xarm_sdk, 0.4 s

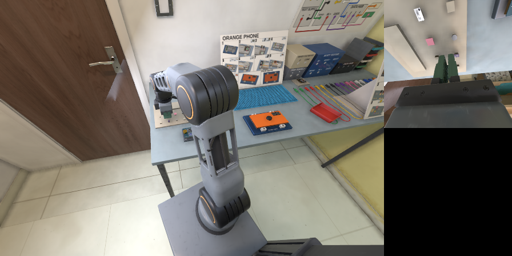R 507 10 42, 0 0 -100, -97 25 0, 6. Base. Head -27 51. Camera 8 131 545, 56 -29 -77, -46 -89 0
arm.set_servo_cartesian([507.1, 10.3, 41.8, -179.7, 0.1, -104.3])
arm.set_gripper_position(52)
base.move(0.0, 0.0, 0.0)
head.move(-27.4, 50.5)

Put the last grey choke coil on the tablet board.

arm.set_servo_cartesian([409.1, -48.0, 49.4, -179.9, 0.0, -104.6])
arm.set_gripper_position(69)
head.move(-27.3, 50.4)
